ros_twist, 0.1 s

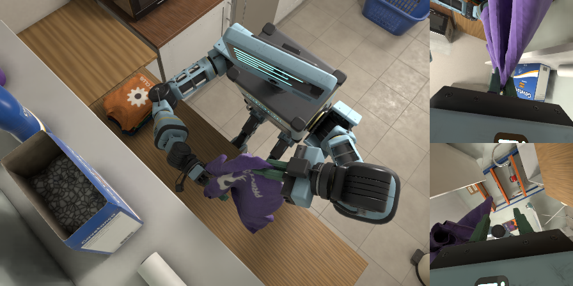R 521 128 1206, 1 100 3, -26 3 -96, 51. L 484 180 1538, 29 -82 -49, 94 34 0, 7. Base. Camera 701 238 2134, -29 -26 -92, -69 73 2

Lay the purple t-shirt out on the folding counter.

right_twist: {linear: {x: 0.021, y: 0.046, z: 0.003}, angular: {x: 0.35, y: 0.81, z: 0.32}}
right_gripper: {position: 0.051}
left_twist: {linear: {x: -0.006, y: -0.014, z: 0.003}, angular: {x: -0.01, y: 0.00, z: -0.18}}
left_gripper: {position: 0.004}
cmd_vel: {linear: {x: 0.000, y: 0.000}, angular: {z: 0.00}}
